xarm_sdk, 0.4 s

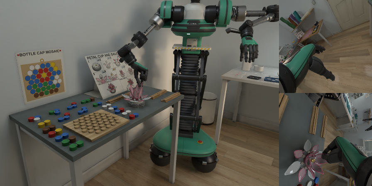R 530 -280 121, 39 15 -91, -59 80 -12, 0, tips 15 38 125, 17 50 125, 7 45 63, -10 42 56, -22 42 51. L 415 292 277, 14 1 -99, -99 -4 -14, 96, tips 15 12 123, 21 -106 124, 4 -106 125, -13 -107 122, -28 -104 102. Base. Camera 1694 -22 476, -92 -21 -32, -23 97 1
right.set_servo_cartesian([530.1, -280.5, 121.3, -172.4, 23.8, -140.2])
right.set_gripper_position(0)
right.move_thumb(15.0, 38.1, 124.6)
right.move_index(16.8, 50.0, 125.1)
right.move_middle(6.6, 44.9, 62.7)
right.move_ring(-10.3, 42.5, 56.4)
right.move_little(-21.7, 41.8, 51.3)
left.set_servo_cartesian([415.2, 292.4, 276.6, -171.7, 0.0, -87.7])
left.set_gripper_position(850)
left.move_thumb(15.1, 12.0, 123.1)
left.move_index(21.1, -105.7, 124.2)
left.move_middle(4.0, -106.2, 125.3)
left.move_ring(-12.5, -106.9, 121.6)
left.move_little(-28.1, -104.4, 102.2)
base.move(0.0, 0.0, 0.0)

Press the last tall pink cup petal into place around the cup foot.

right.set_servo_cartesian([529.8, -279.6, 119.5, -172.4, 23.8, -140.3])
right.move_thumb(18.0, 52.1, 119.6)
right.move_index(18.0, 44.0, 122.1)
right.move_middle(6.7, 45.0, 62.7)
right.move_ring(-10.5, 42.7, 56.2)
right.move_little(-21.3, 41.8, 51.2)
left.set_servo_cartesian([415.1, 292.5, 276.6, -171.7, 0.0, -87.7])
base.move(0.0, -0.1, 0.0)
